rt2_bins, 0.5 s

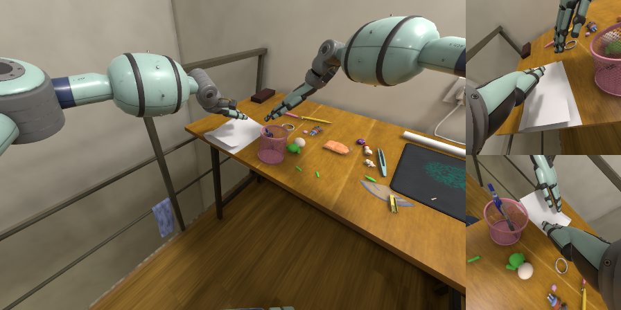R 670 -238 815, -14 -22 -97, 52 82 -26, 30, tips 55 104 74, 27 143 97, 4 154 102, -17 145 98. L 680 -10 779, 0 0 -100, -89 45 0, 27, tips 56 -104 75, 27 -143 97, 4 -148 108, -17 -142 101. Camera 132 -4 1123, 78 -3 -63, -4 -100 0

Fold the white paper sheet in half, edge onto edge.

0 134 127 112 128 128 128 178 128 128 128 128 128 128 128 128 128 128 128 128 122 121 130 128 130 114 179 128 128 128 128 128 128 128 126 126 128 128 128
